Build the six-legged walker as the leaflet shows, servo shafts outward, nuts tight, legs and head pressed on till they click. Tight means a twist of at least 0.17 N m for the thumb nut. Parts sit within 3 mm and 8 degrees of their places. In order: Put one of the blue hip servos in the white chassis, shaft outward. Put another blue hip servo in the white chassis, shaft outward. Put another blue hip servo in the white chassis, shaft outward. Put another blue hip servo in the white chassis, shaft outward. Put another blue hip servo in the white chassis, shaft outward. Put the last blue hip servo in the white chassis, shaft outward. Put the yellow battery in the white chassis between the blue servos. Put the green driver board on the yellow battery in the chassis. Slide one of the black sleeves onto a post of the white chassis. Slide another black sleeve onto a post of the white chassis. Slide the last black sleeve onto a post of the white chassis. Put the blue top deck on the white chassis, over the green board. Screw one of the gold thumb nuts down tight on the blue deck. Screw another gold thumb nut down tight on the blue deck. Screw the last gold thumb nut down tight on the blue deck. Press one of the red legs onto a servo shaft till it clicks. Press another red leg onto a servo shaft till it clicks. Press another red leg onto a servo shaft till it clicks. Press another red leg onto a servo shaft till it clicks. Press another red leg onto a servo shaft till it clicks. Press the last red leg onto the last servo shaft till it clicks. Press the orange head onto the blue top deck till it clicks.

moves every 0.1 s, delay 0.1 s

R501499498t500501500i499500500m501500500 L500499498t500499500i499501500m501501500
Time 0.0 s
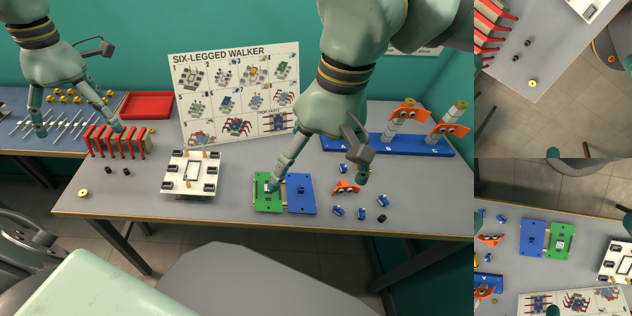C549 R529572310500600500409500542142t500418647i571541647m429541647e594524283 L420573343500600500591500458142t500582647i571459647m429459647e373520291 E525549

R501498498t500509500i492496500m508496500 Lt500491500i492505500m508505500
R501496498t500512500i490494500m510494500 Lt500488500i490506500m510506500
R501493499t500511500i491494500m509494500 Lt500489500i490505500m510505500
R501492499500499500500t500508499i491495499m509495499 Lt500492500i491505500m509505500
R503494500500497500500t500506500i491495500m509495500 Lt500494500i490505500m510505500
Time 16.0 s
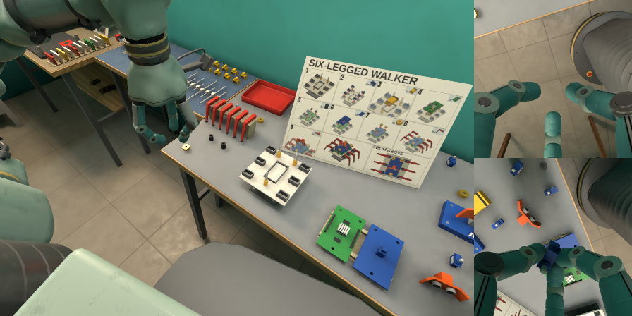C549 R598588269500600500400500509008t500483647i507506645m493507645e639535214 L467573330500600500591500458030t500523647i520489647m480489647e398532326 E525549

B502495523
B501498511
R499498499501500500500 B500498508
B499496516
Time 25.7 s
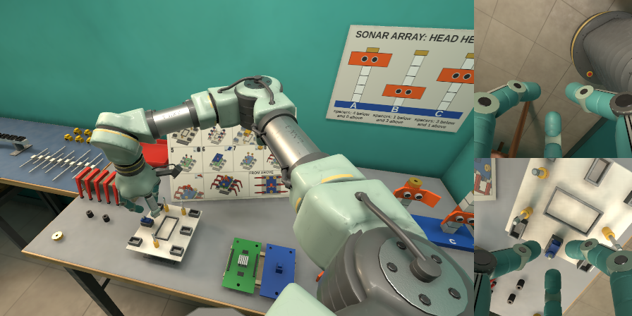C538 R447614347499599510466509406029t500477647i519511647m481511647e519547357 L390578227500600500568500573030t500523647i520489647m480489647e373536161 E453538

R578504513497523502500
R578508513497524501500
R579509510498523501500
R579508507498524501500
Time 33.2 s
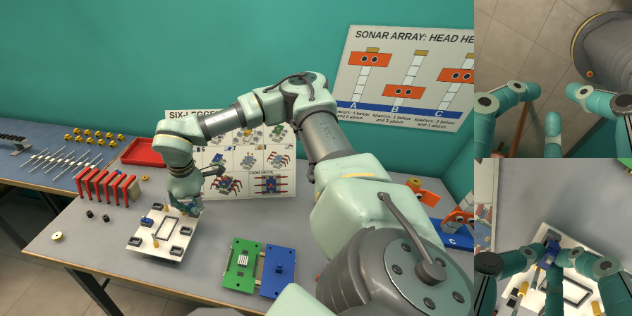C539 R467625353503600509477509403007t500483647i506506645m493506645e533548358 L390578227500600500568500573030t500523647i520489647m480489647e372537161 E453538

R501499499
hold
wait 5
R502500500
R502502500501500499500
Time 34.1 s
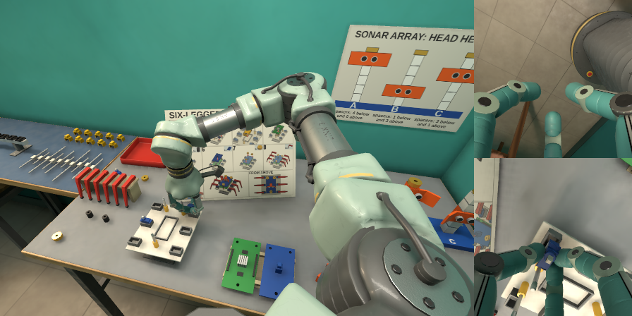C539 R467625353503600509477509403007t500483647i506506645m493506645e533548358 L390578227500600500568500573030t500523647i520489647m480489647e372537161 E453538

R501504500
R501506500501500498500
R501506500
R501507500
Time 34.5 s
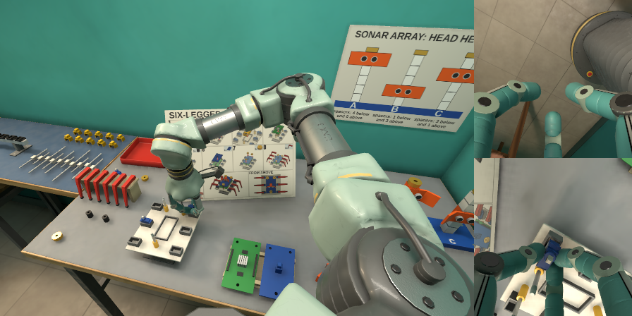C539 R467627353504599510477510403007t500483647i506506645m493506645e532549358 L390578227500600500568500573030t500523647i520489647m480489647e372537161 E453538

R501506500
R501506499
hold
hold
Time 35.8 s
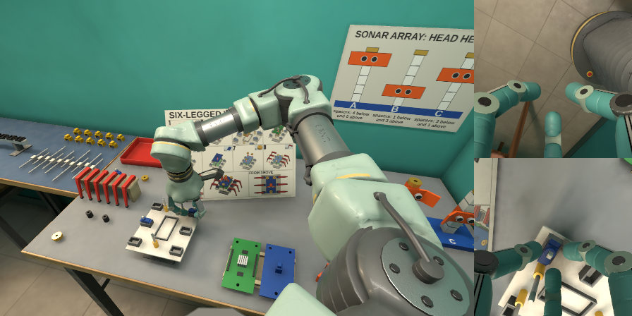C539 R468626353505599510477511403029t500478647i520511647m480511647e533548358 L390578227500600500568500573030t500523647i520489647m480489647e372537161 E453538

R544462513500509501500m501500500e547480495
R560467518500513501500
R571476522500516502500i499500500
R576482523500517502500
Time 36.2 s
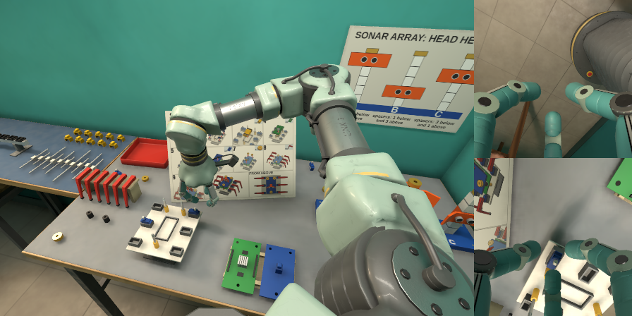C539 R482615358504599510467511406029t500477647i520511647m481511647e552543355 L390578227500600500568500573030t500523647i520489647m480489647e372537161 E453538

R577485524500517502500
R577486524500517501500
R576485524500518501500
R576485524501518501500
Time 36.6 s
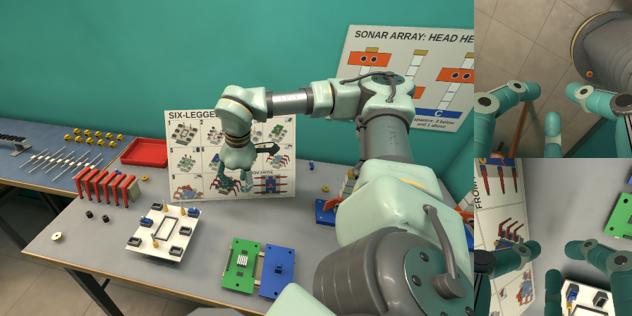C539 R506610366503600509449509414029t500477647i519511647m481511647e577548346 L390578227500600500568500573030t500523647i520489647m480489647e372537161 E453538

R575484526501519501500
R574484529501519501500
R572483533500521502500
R569481538500522502500
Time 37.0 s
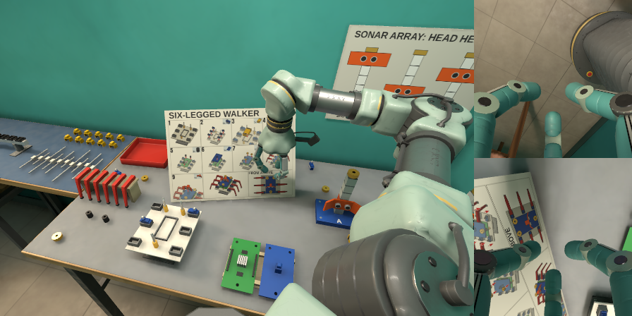C539 R531606375503600509432508427029t500477647i519511647m481511647e592555335 L390578227500600500568500573030t500523647i520489647m480489647e371537162 E453538

R565480543500524502500
R560478549501526501500
R553477554501528501500
R546476559501529502500
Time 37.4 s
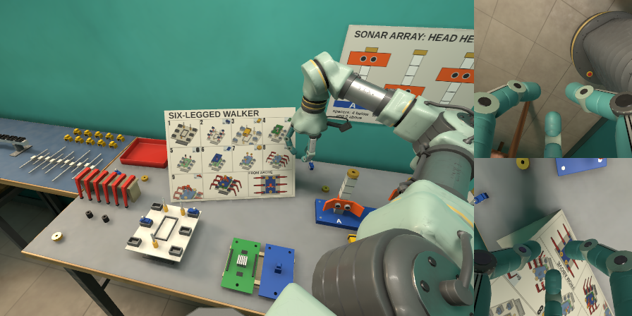C539 R552600389502600508415505448029t500477647i519511647m481511647e595556332 L389578227500600500568500573030t500523647i520489647m480489647e371537162 E453538

R538477561501529502500
R533481562501529502500
R528499558501527501500e455477531
R524520551501524501500
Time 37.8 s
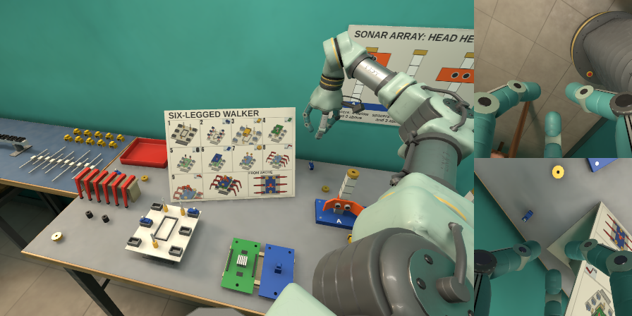C539 R565593409501600507402502479029t500477647i519511647m481511647e585550341 L389578227500600500568500573030t500523647i520489647m480489647e371537161 E453538

R517542537501517500500
R510558521
R504568509502504499500
R501570502
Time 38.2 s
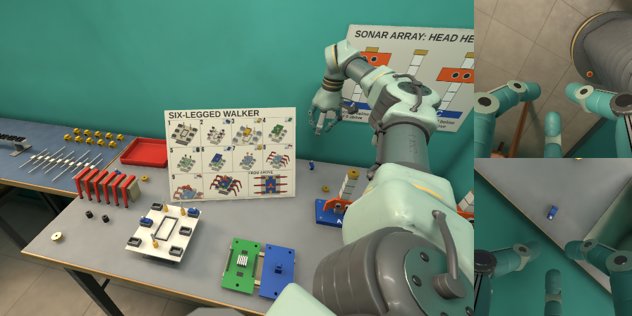C539 R571608420501600506400502497029t500477647i519511647m481511647e576550346 L390578227500600500568500573030t500523647i520489647m480489647e372537161 E453538

R500561500
R499547499
R499528499
R499513499
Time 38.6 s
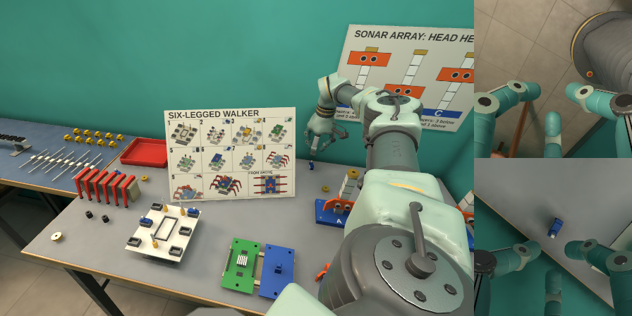C539 R571628421502600507400502498029t500477647i519511647m481511647e574556347 L389578227500600500568500573030t500523647i520489647m480489647e371537161 E453538

hold
hold
hold
hold
hold
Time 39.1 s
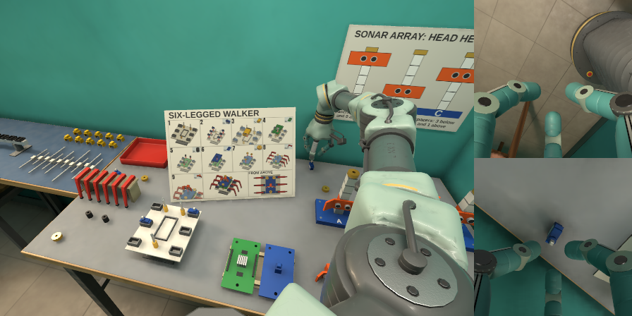C539 R571630421502600507400502498029t500477647i519511647m481511647e574557347 L390578227500600500568500573030t500523647i520489647m480489647e371537161 E453538

R499498498
R498498498
hold
R499497498
hold
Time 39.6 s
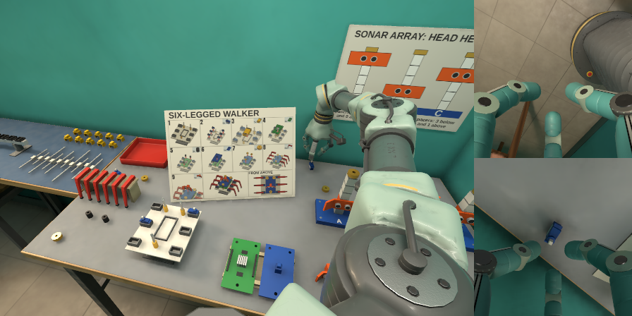C539 R571630421502600507400502498029t500477647i519511647m481511647e574557347 L390578227500600500568500573030t500523647i520489647m480489647e371537161 E453538

hold
hold
R500507498
R500515498500499500500
R499526498500498500500
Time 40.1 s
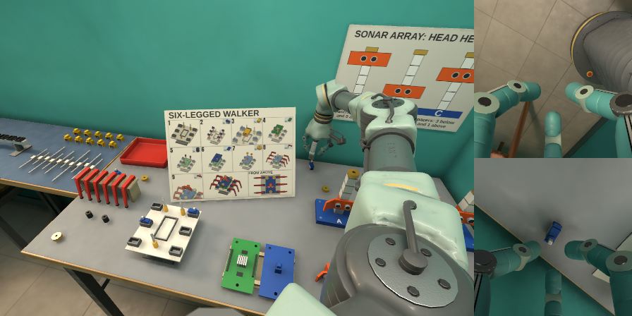C539 R571631421502600507400502498029t500477647i519511647m481511647e574557348 L390578227500600500568500573030t500523647i520489647m480489647e371537161 E453538

R499530498
R500527498
R500519498
R500509498
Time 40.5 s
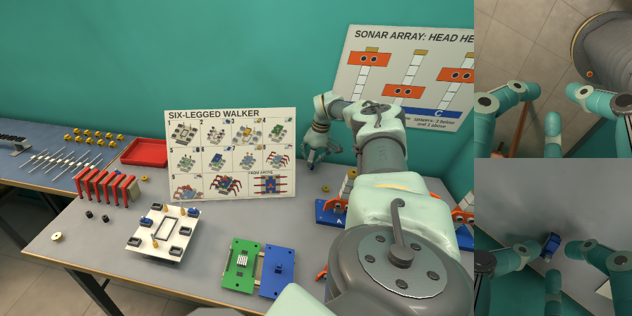C539 R571640421502600507400502496029t500477647i519511647m481511647e571562349 L390578227500600500568500573030t500523647i520489647m480489647e371537161 E453538

hold
hold
R500499498
hold
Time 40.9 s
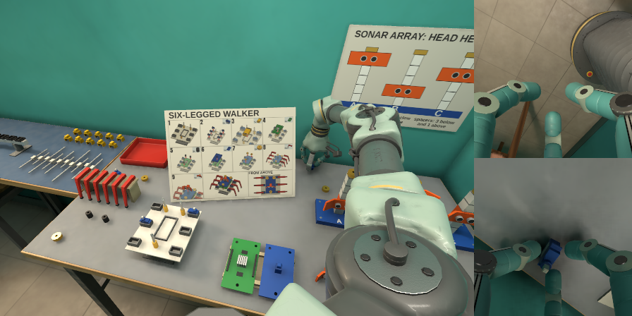C539 R571642421502600507400502496029t500477647i519511647m481511647e571562349 L390578227500600500568500573030t500523647i520489647m480489647e371537161 E453538

hold
Rt500505500i496497500m505497500
hold
Rt500505500i495497500m505497500
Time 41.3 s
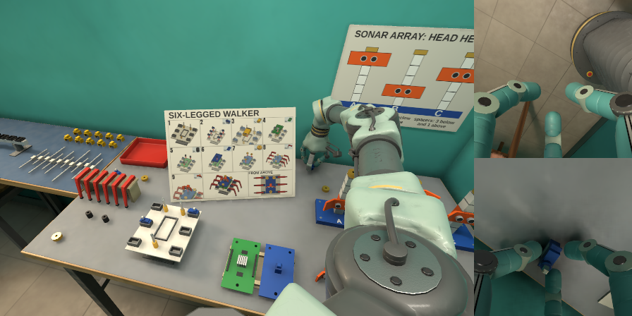C539 R571643421502600507400502496022t500481647i517510647m484510647e570562349 L390578227500600500568500573030t500523647i520489647m480489647e371537161 E453538

Rt500505500i495497500m505497500
Rt500505500i495497500m505497500
Rt500500499i499499500m505497500
Rt500499499
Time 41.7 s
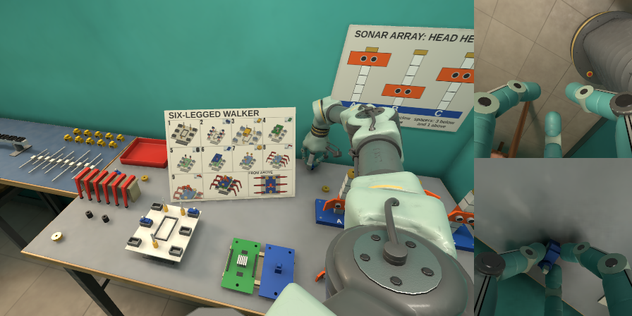C539 R571642421502600507400502496016t500483648i513508648m488508648e570562349 L390578227500600500568500573030t500523647i520489647m480489647e371537161 E453538

Rt500506498i494496497m505496497
Rt500511497i490494495m507495495
Rt500513495i488492493m509493493
R500494498i491492494
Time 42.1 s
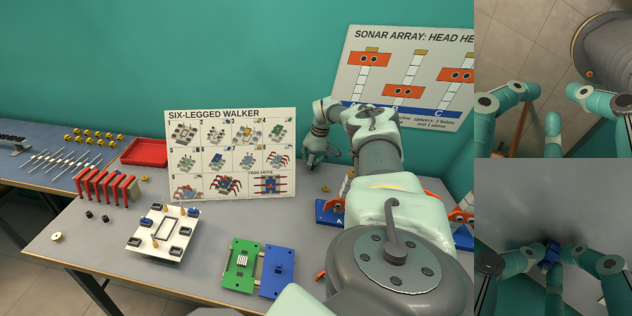C539 R571643421502600507400502496009t500484647i508507645m492508646e570562349 L390578227500600500568500573030t500523647i520489647m480489647e371537161 E453538

R500487498i494493496m507492495
R500473499
R500456499i496493497
R500439499
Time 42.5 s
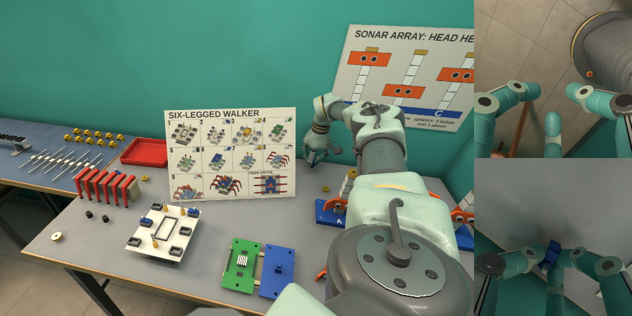C539 R571636421502600507400502496008t500484647i507507645m493507645e573559348 L390578227500600500568500573030t500523647i520489647m480489647e371537161 E453538

R500428498
R500422498
R500420498
R497420495
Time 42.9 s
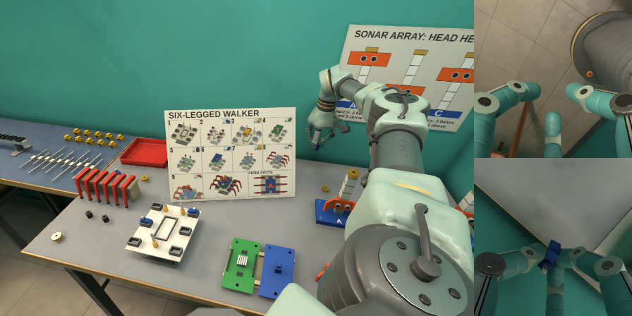C539 R571612421502600508400502496008t500484647i507507645m493507645e577552346 L389578227500600500568500573030t500523647i520489647m480489647e371537161 E453538

R493421490i496492496m505492496
R484433481
R474454470500500501500
R466474460
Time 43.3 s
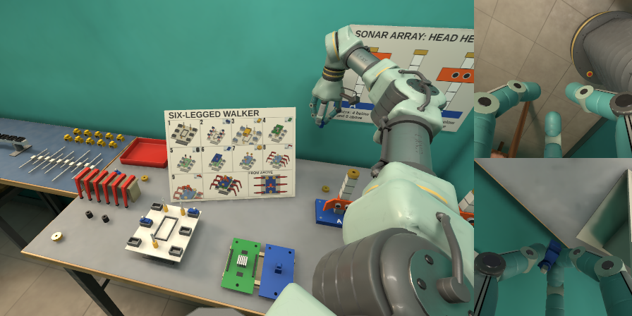C539 R567590416501600508400502496008t500484647i507507645m493507645e580546344 L390578227500600500568500573030t500523647i520489647m480489647e371537161 E453538

R461492454
R458504451500499501500
R452512448500498501500i497492497m504491496
R446516447500496501500
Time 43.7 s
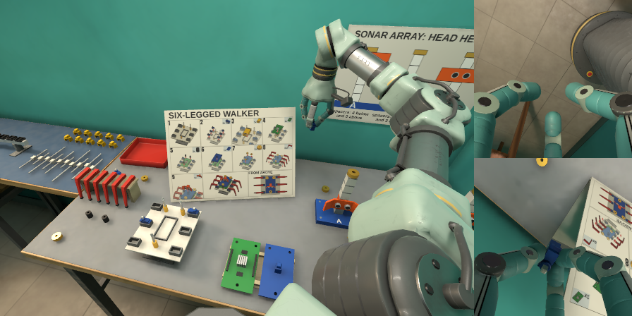C539 R553590402501600509400501495008t500484647i507507645m493507645e588551339 L389578227500600500568500573030t500523647i520489647m480489647e371537161 E453538

R439516448500492501500
R434516451500488501500
R430515455500484501500
R427514460500481500500e474486518 Le500500501
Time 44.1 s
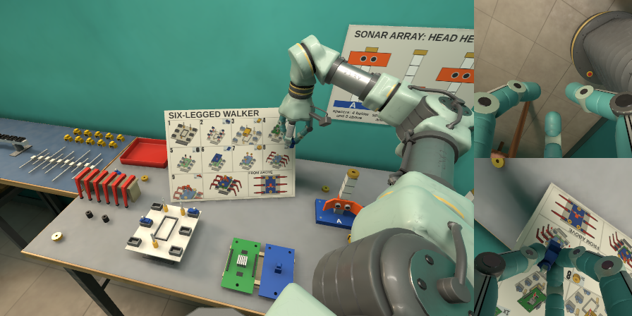C539 R533595387499599510401501485008t500484647i507507645m493507645e588551339 L389578227500600500568500573030t500523647i520489647m480489647e371537162 E453538

R424513465500477500500
R423511469500475499500
R422511472500473499500t500512494i498492497m503491497
R421511474500471498500
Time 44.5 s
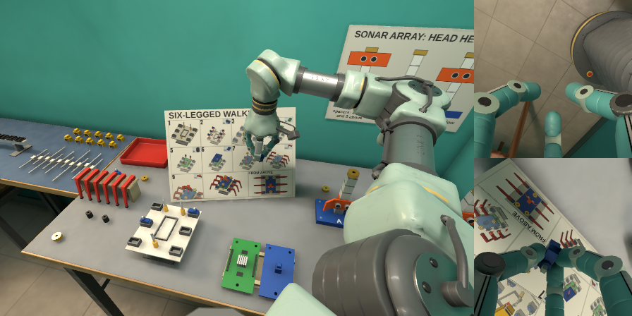C539 R508599376499599510409503459008t500484647i507507645m493507645e575545347 L390578227500600500568500573030t500523647i520489647m480489647e371537162 E453538

R420510477501470499500
R419510478501469499500e429484522
R420510479501470499500e425486518
R421509479501470498500e421490514
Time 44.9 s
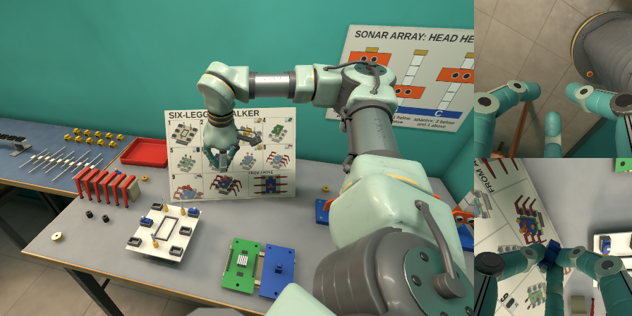C539 R482603370497599510428505431008t500483647i507506645m493506645e553540354 L390578227500600500568500573030t500523647i520489647m480489647e372537161 E453538

R421509479502470498500i499492498e421494509
R421510479502470498500
R423516479502470498500
R428523480501472498500
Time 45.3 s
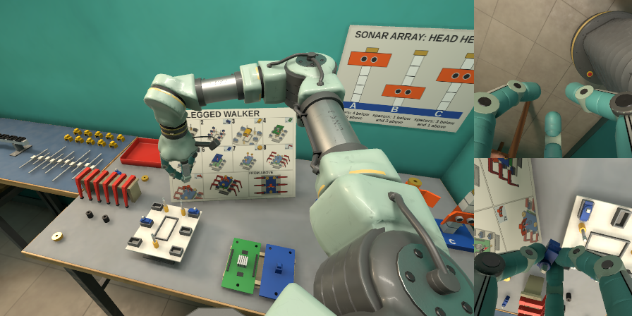C539 R456607363497599511455509411008t500483647i508506645m493506645e528538357 L390578227500600500568500573030t500523647i520489647m480489647e372537161 E453538

R443535484501478499500
R461544489501485500500
R480542494501492501500
R493532498
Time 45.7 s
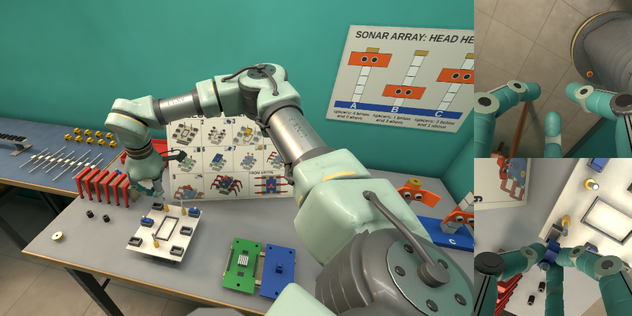C539 R440620359496599511475510404008t500483647i508506645m493506645e512545355 L390578227500600500568500573030t500523647i520489647m480489647e372537161 E453538

R499517499
hold
R501501499
R501499499500500500500
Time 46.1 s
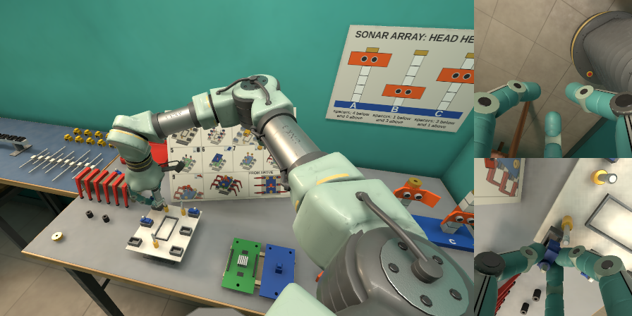C539 R439625359495599511476510403008t500483647i508506645m493506645e510548355 L390578227500600500568500573030t500523647i520489647m480489647e372537161 E453538

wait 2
R501500500
R502502501
R502504501499501499500
R502506501
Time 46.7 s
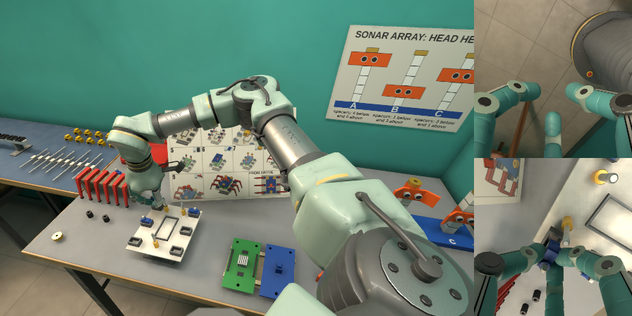C539 R439625359496599511476510403008t500483647i508506645m493506645e510549355 L390578227500600500568500573030t500523647i520489647m480489647e372537161 E453538

R501506501
R501506500
R501506500
R501506499
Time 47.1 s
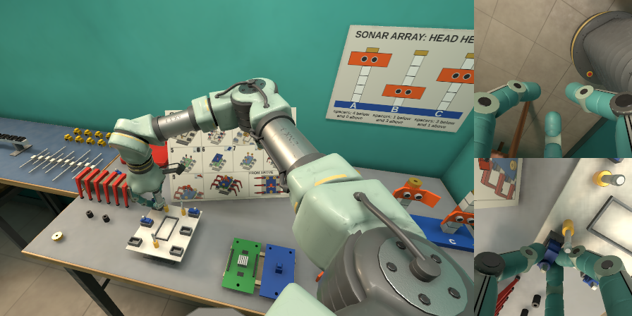C539 R439628360497599510475509404008t500483647i508506645m493506645e510550355 L390578227500600500568500573030t500523647i520489647m480489647e372537161 E453538

hold
hold
hold
R501499500t500509496i499496499m502495498
R501498500t500502499i500499500m500499500
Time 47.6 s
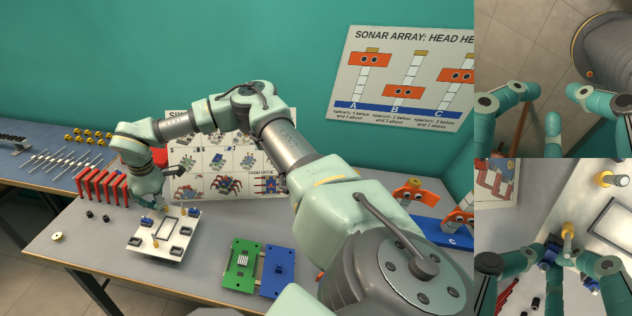C539 R439629360497599510475509404008t500483647i507506645m493506645e510551355 L390578227500600500568500573030t500523647i520489647m480489647e372537161 E453538

Rt500499500i501501500m499501500
R501496500t500498500i502501500m498501500
R501491499t500497500i504502500m496501500
R501482499t500495499i507503500m493503500
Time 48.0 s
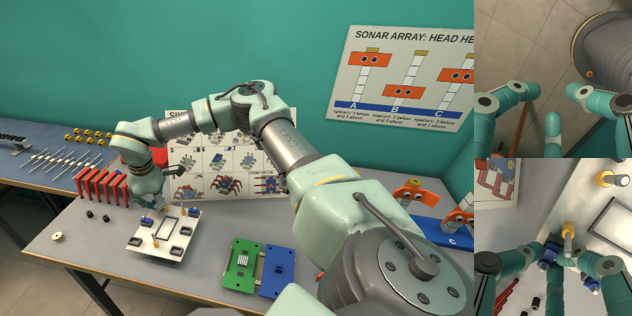C539 R439628360497599510475509404013t500480648i509507645m491508645e510551355 L390578227500600500568500573030t500523647i520489647m480489647e372537161 E453538

R501464499t500495499i509503501m491504501
R501449500t500499499
R501444500i505502501m495501501
R501452499499500500500
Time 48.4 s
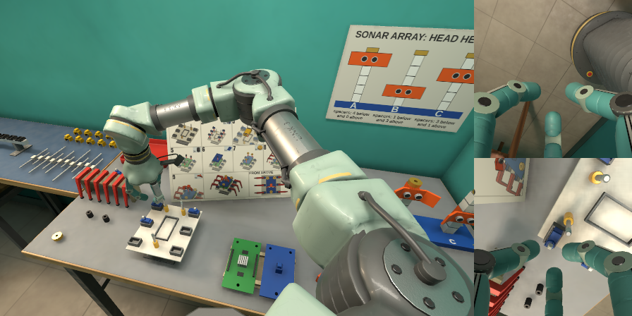C539 R439615360496599511475509404026t500477647i517510646m483511646e511543355 L390578227500600500568500573030t500523647i520489647m480489647e372537161 E453538

R501469499m498500500
R501484499
hold
hold
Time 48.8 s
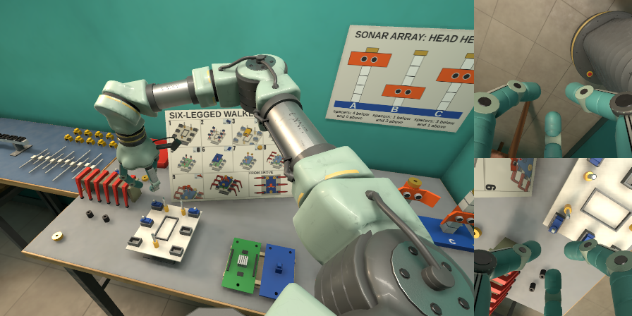C539 R439607360496599510475508403028t500478647i519511646m481511646e512539355 L390578227500600500568500573030t500523647i520489647m480489647e372537161 E453538

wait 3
R503499500
R503500500
hold
hold
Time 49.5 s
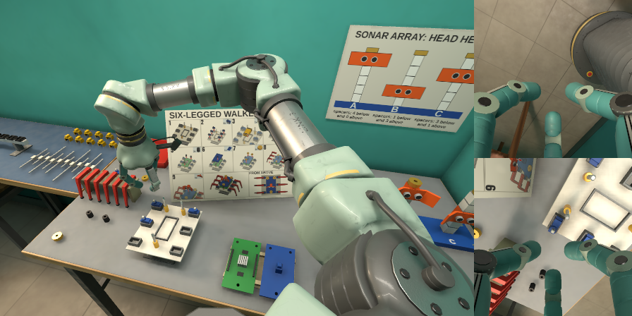C539 R440607360496599510475508403028t500478647i519511646m481511646e512539355 L390578227500600500568500573030t500523647i520489647m480489647e372537161 E453538

hold
hold
B501502496
B503506484
B506513466
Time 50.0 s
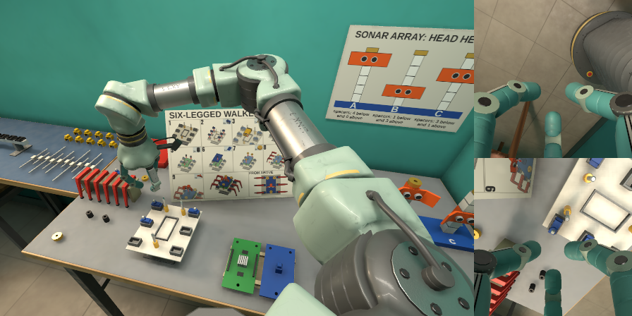C539 R440608360496599510475508403028t500478647i519511646m481511646e512539354 L390578227500600500568500573030t500523647i520489647m480489647e371537162 E453538

B510519449
R499499499 B513524438
B514526432
B514526430
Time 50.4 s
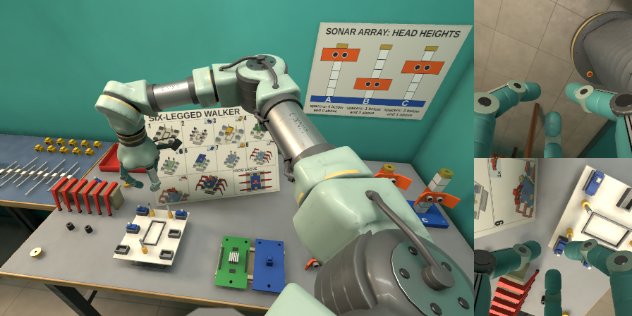C539 R439608360496599510475508403028t500478647i519511646m481511646e513539354 L390578227500600500568500573030t500523647i520489647m480489647e369537164 E453538

B513524435
B511520446
B507514462
B504507479
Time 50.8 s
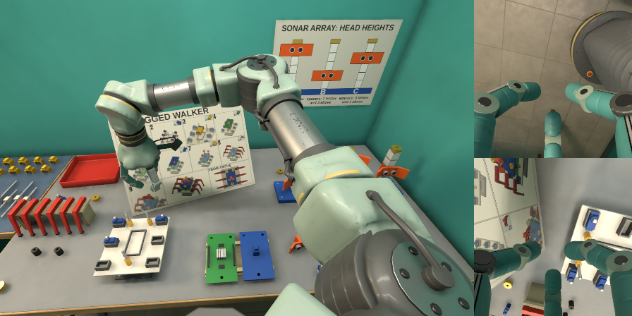C538 R440608360497599510475509403028t500478647i519511646m481511646e514539355 L390578227500600500568500573030t500523647i520489647m480489647e372537163 E453538

B501505488
B501508480
B502516463
B503522447
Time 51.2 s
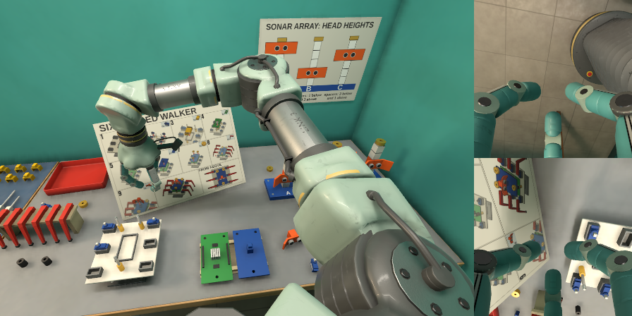C539 R440607359496599510475508403028t500478647i519511646m481511646e513539353 L390578227500600500568500573030t500523647i520489647m480489647e370537162 E453538

B504527436
B504529430
B505530431
B504526437
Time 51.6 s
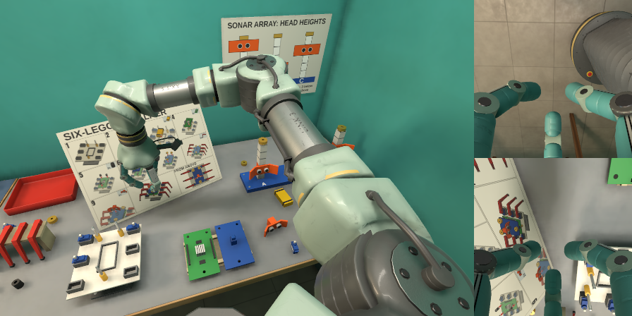C538 R440608360497599510475509403028t500478647i519511646m481511646e514539354 L390578227500600500568500573030t500523647i520489647m480489647e370537164 E453538

B503521449
B502514465
B501507483
hold
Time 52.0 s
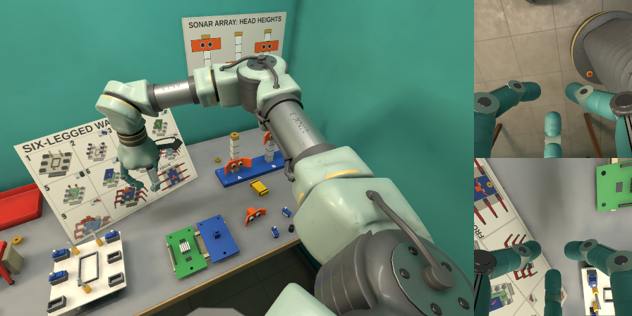C538 R440608360497599510475509403028t500478647i519511646m481511646e513539355 L390578227500600500568500573030t500523647i520489647m480489647e372537162 E453538

hold
hold
hold
hold
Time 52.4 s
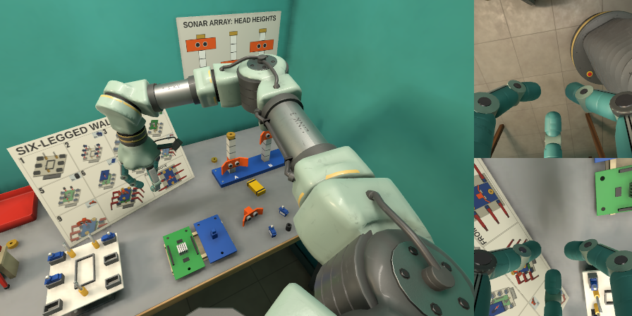C539 R440607360496599510475508403028t500478647i519511646m481511646e512539354 L390578227500600500568500573030t500523647i520489647m480489647e372537161 E453538

E502500
E517500
E545500
E578500
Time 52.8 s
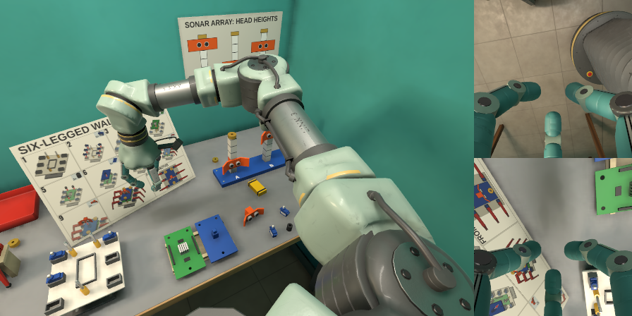C539 R444608361497599510473508404028t500478647i519511646m481511646e516539354 L390578230500600500570500571030t500523647i520489647m480489647e370537165 E454538

E603500
E610500
E596500
E565500
